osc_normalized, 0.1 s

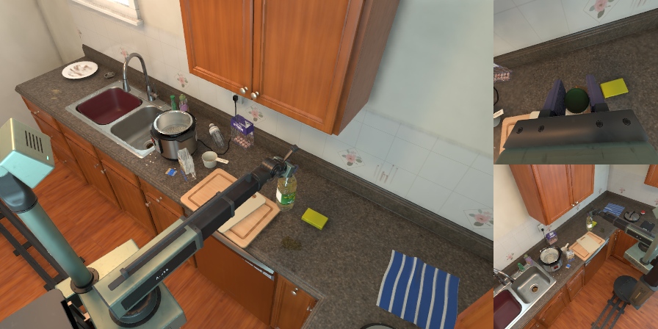R 857 89 1230, 82 8 -57, 10 -99 0, 35. Base. Camera 46 -548 2273, 46 53 -71, 76 -65 0

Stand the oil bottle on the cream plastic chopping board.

[-0.239, 0.249, 0.000, 0.007, 0.002, 0.093, 1.00, 0.000, 0.000, 0.000]
